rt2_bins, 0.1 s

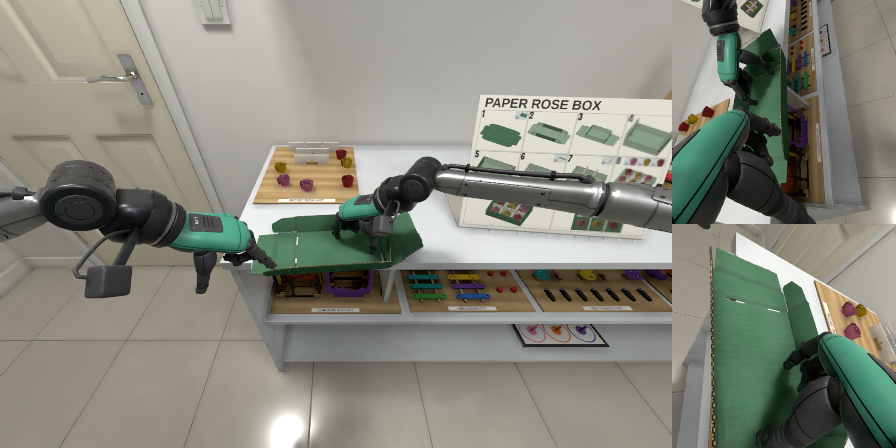R 580 -36 796, 5 -1 -100, 51 86 1, 52, tips 15 -1 124, 15 88 126, 6 44 67, -10 40 60, -21 39 53. L 445 166 855, 6 6 -100, -45 89 2, 71, tips 15 12 123, 15 -104 124, 6 -43 76, -10 -40 66, -22 -39 59. Base. Head 0 27. Camera 201 1 1191, 74 0 -67, 0 -100 0

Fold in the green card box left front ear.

0 128 128 128 128 128 128 158 128 126 128 128 130 128 128 128 128 128 128 128 128 128 128 128 129 119 128 127 128 98 128 125 128 128 131 128 128 128 128 128 128 128 128 128 128 128 128 128 128 128
